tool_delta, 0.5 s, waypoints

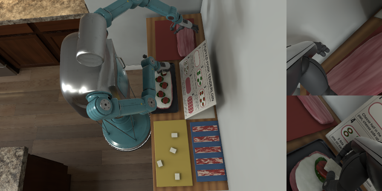R 7 1453 774, -1 100 -1, 96 1 27, 12, tips 18 28 107, 17 64 108, 7 44 63. L 172 1436 1070, 0 100 0, -100 0 -1, 96, tips 15 32 111, 21 -125 112, 4 -125 113. Base. Camera 2367, -9 92 38, 100 9 0

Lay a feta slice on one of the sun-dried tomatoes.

R505504519499500501488t500504498i501493497m500500500 L501500499t499501499m500500500 B500500500
